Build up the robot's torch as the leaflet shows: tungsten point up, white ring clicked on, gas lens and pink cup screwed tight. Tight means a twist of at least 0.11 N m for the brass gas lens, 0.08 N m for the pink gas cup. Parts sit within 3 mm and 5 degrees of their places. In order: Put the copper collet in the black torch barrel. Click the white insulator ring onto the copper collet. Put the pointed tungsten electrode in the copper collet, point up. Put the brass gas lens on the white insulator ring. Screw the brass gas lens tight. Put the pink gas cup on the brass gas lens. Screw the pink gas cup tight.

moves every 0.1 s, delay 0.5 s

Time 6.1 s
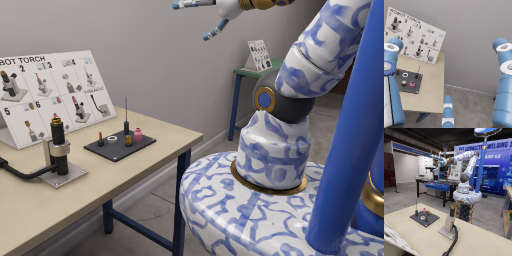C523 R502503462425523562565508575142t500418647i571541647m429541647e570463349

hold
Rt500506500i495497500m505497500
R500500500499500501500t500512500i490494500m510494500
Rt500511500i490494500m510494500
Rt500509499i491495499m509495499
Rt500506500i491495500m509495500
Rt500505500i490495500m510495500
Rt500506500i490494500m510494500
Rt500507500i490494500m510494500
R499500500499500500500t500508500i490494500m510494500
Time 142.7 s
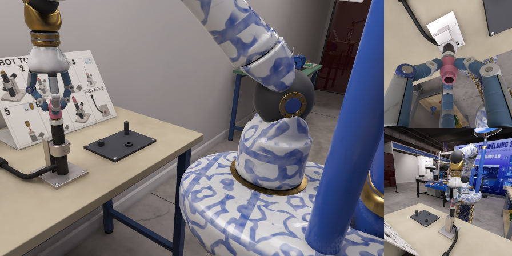C523 R417565417501600500600499505025t500482647i518510646m481511646e485478379

R500499500500449500500t500496500
R500499500500449500500
R500500500500449500500
R500500500500449500500
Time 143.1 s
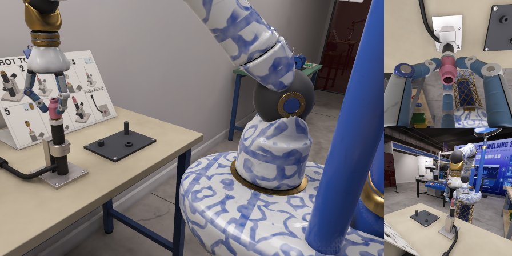C523 R417566417501600500582499557031t500478647i521511646m479512647e486477383

R500500500500449500500
R500499500500449500500
R500499500500449500500
R501500500500450500500
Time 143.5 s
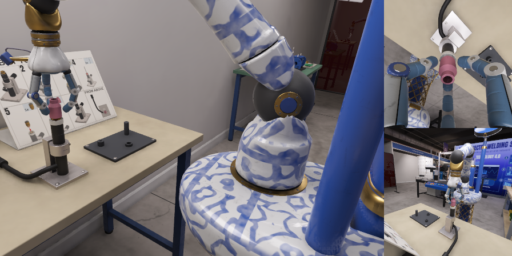C523 R417566417501600500526500597037t500473647i523513646m477513647e487476387

R501500500500450500500
R500500500500449500500
R500500500500449500500
R500500500500449500500
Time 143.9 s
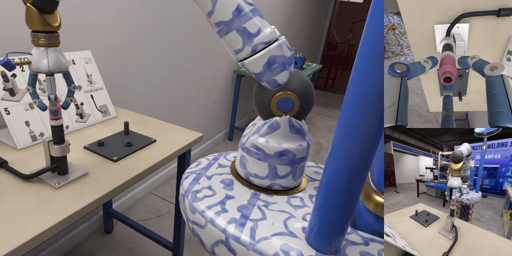C523 R417566417501600500441501581037t500473647i523513646m477513647e489476392

R501499500500449500500
R500499500500449500500
R500500500500450500500
R500500500501450500500
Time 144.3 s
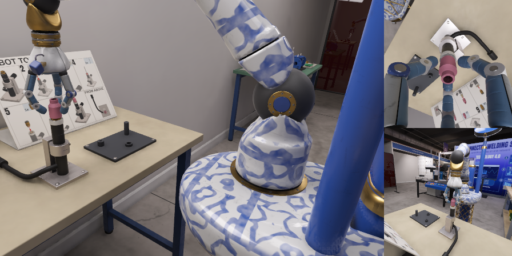C523 R417566417501600500401501515037t500473647i523513646m477513647e491475397

R501500500501449500500
R501500500500449500500
R500500500500450500500
R500500500500449500500
